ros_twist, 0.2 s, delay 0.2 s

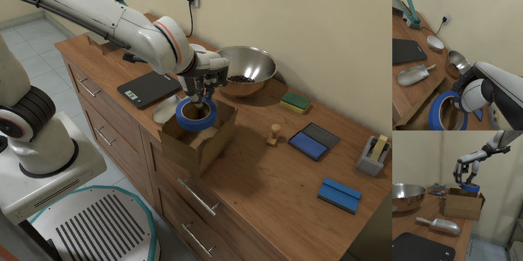R 458 -256 190, 16 -5 -99, 92 37 13, 8, tips 21 49 177, 35 78 179, 9 80 177, -14 61 80, -31 60 72. Camera 35 -706 681, 47 53 -71, 75 -67 0

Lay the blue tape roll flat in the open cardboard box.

twist: {linear: {x: -0.003, y: 0.011, z: -0.059}, angular: {x: 0.01, y: 0.19, z: -0.02}}
gripper: {position: 0.000}
thumb: {thumb_x: 0.000, thumb_y: 0.000, thumb_z: 0.000}
index: {index_x: 0.000, index_y: 0.000, index_z: 0.000}
middle: {middle_x: 0.000, middle_y: 0.000, middle_z: 0.000}
ring: {ring_x: 0.000, ring_y: 0.000, ring_z: 0.000}
little: {little_x: 0.000, little_y: 0.000, little_z: 0.000}
